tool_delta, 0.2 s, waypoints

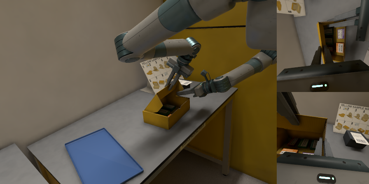R 191 482 1077, -73 35 59, 63 2 77, 7. L 121 404 1005, -42 86 30, 68 51 -52, 14. Base. Camera 584, -5 38 92, 99 12 0

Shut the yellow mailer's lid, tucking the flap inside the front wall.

R500500500501499500510 L498500504499500499499 B500500500
